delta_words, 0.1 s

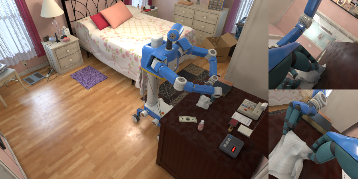R 724 1227 1229, -14 99 3, 69 8 72, 1, tips 16 40 123, 21 56 125, 5 55 124. L 654 1232 1317, -36 75 -55, 58 65 49, 0, tips 13 -39 125, 17 -52 126, 6 -45 62. Base. Camera 2121, -1 66 76, 100 2 0

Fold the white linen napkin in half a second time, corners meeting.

R down 1 tipaway 1 cw 1 tipright 1 close 1t500511496i499491496m499498499 L down 1 away 1 tipaway 1t503481493i503518492m500501501 B500500500
